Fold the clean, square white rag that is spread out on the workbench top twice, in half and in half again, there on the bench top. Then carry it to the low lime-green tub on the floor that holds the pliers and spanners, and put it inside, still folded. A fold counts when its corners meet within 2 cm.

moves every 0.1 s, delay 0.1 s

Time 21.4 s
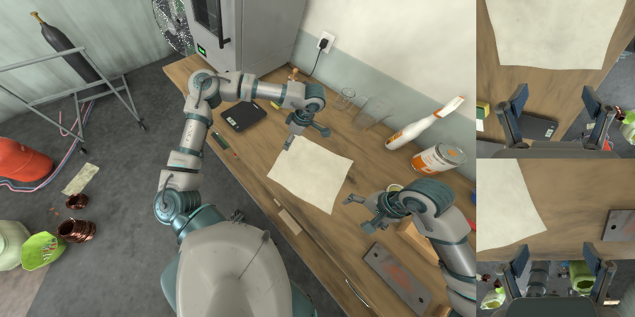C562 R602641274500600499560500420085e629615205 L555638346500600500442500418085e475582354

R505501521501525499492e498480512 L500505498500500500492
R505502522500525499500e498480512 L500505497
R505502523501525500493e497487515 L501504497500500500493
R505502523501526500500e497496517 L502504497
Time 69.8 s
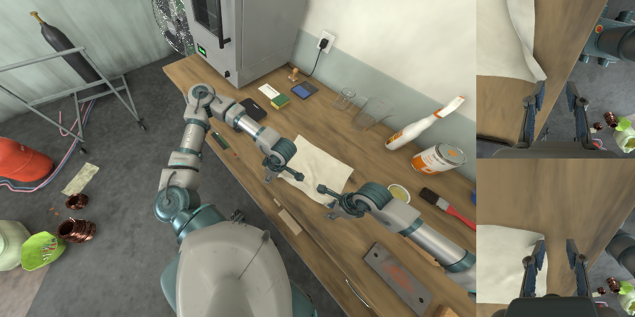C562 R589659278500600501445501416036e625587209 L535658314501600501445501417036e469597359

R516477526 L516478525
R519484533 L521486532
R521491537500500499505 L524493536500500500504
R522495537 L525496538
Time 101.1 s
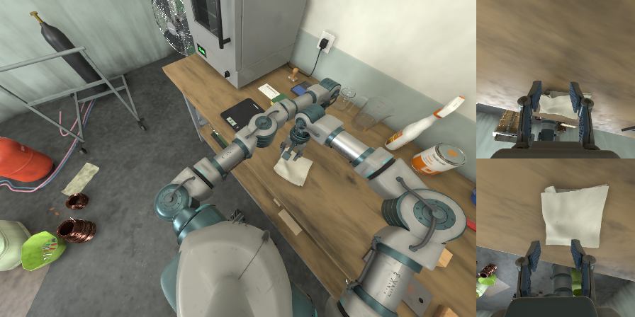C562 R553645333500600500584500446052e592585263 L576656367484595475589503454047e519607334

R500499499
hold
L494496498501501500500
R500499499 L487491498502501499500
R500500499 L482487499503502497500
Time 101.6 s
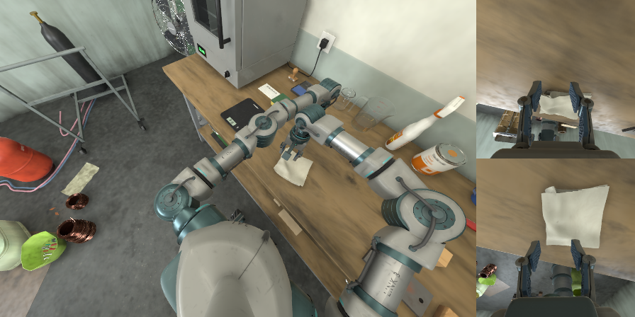C562 R553645333500600500584500446052e592585263 L576655367484596476588503453047e518607335

R499503501 L476483502504503496500
R500508502500501500500 L470478505505503495500
R501516504 L463475504505504495500
R500524506 L459474498506505495500
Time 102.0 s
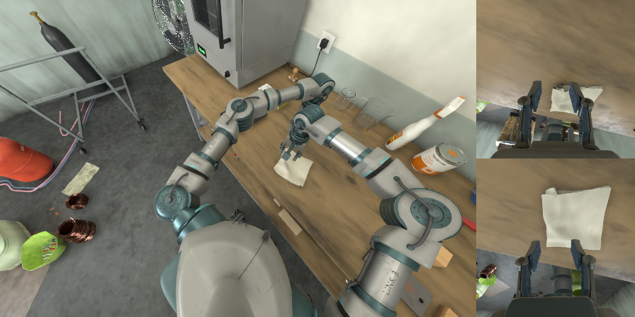C562 R554647334500600500584500446052e592586264 L566649368488598483587502450047e498603350

R499528506501500500500 L458476492505505495500
R499528503 L458480489504505496500
R500523501 L459484485503506498500
R501514500 L459486480503505498500
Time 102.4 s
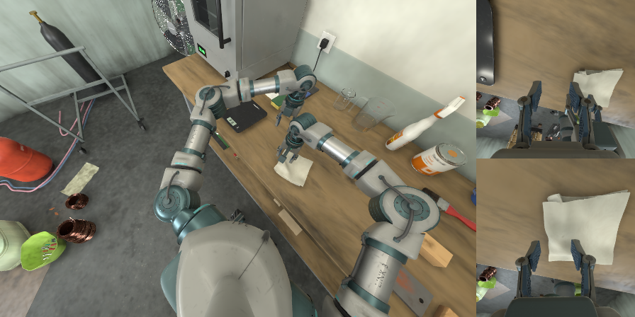C562 R554659337500600500584500445052e591593267 L549639366495600493583500444047e473599358

R501506499 L460487478502504498500
R500502498 L460487477502505499500e461497500
R500500498 L464489479502504499500e467496498
L470491482501503499500
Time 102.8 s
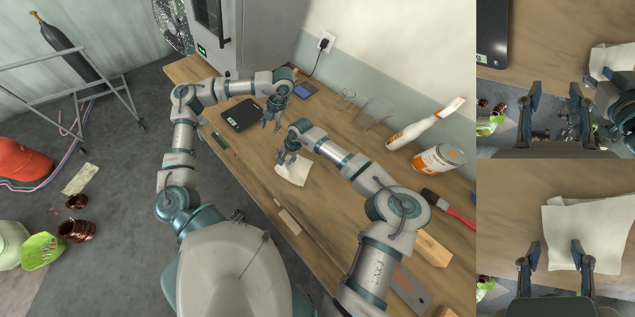C562 R554664337500600500584500445052e592596267 L531634358499600498578500437047e454598359

R501500498 L476493486500503500500
L482494488500502500500
L488496491501501500500
hold
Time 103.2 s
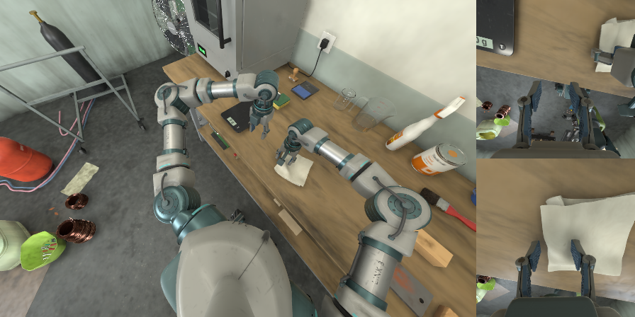C562 R554665337500600500584500445052e592596267 L520632352501600500575500434047e443597358

hold
L501498499
hold
R500499498
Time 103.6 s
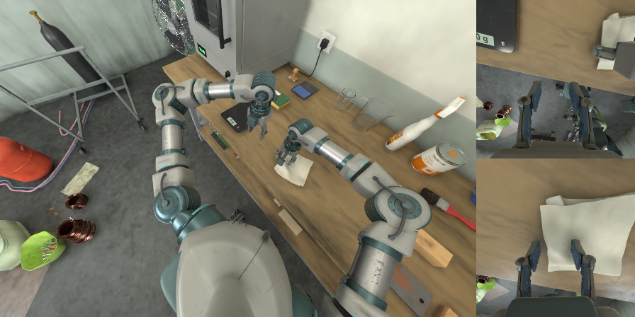C562 R554665337500600500584500445052e592596267 L518632351500600501575500434047e442597358

R500500498
R500501498
R500502498
R500502498
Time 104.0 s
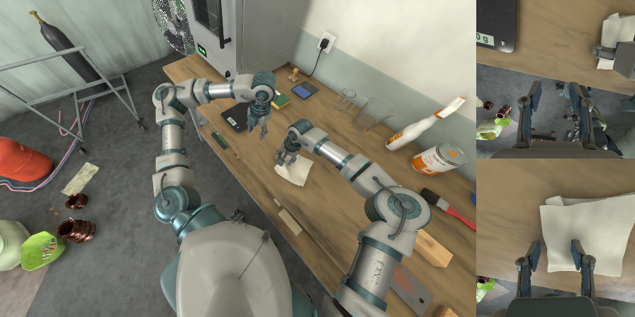C562 R554665337500600500584500445052e592596267 L518631351500600501575500434047e442597358

R500501498
R500501498500500500489
hold
R499499498500500500481
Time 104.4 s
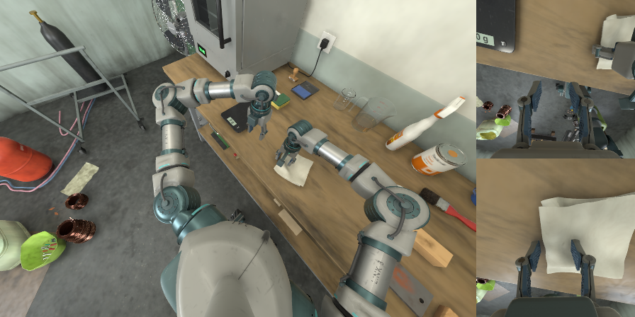C562 R554667337500600500584500445050e592597267 L518631351500600501575500434047e442597358

R498499497
R499500498500500500490
R500501499500500500490
R500501499501500500490
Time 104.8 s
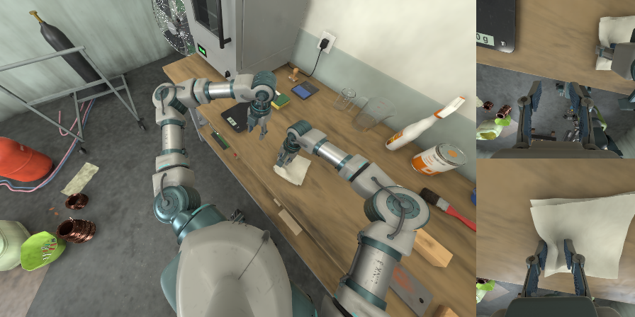C562 R554667337500600500584500445024e592597268 L518631351500600501575500434047e442597358

R501501500501500500490
R501501499500500501492
R501502498500500501493
R500502497500500500495
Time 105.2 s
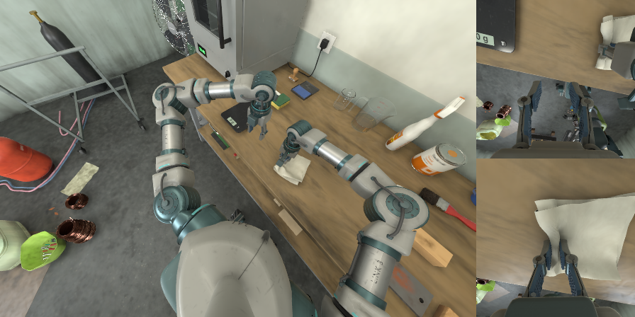C562 R554667337500600500584500445010e592597268 L519631351500600501575500434047e442597358

R500501496
R500501497
hold
R501502498
R501502499500500500490
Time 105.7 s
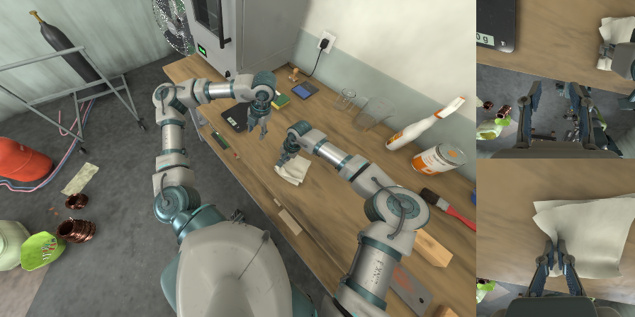C562 R554667337500600500584500445006e592597267 L519631351500600501575500434047e442597358

hold
hold
hold
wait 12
R501501498500500500515
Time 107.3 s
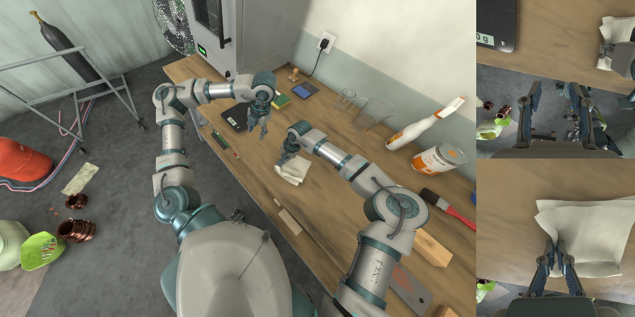C562 R554667337500600500584500445004e592597268 L519631351500600501575500434047e443597358

R501501497500500500507
R500501497500500500511
R499502497
R499502496500500500516
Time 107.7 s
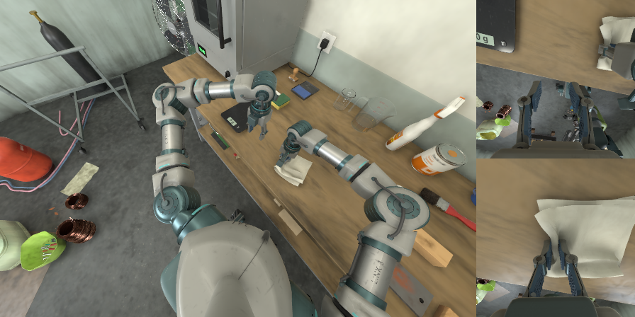C562 R554667337500600500583500445016e592597267 L519631351500600501575500434047e442597358

R500501497
R501501498500500500509
R501501499
R501501499500500500508
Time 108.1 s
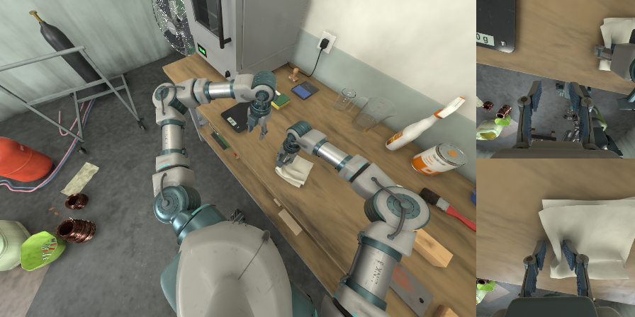C562 R554667337500600500583500445035e592597267 L519631351500600501575500434047e442597358

R501501499
R501501498500500500508
hold
R501501499
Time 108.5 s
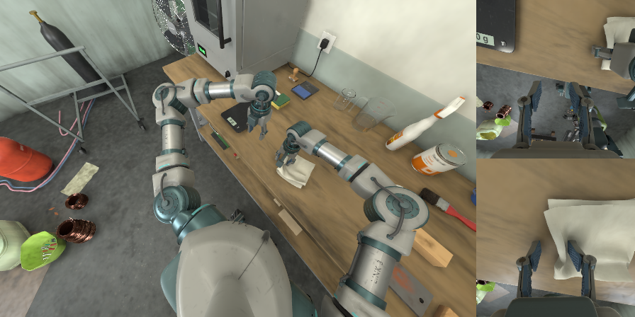C562 R554667337500600500583500445051e592597267 L519631351500600501575500434047e442597358

hold
R501501499
R501501500
hold
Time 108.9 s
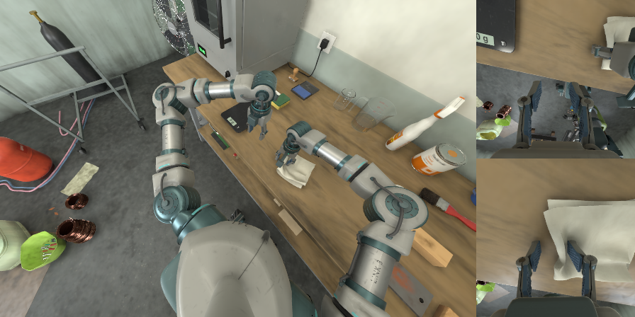C562 R554668337501600500583500445051e592597268 L519631351500600501575500434047e442597358

hold
hold
R501501498
R503501497
R505500496
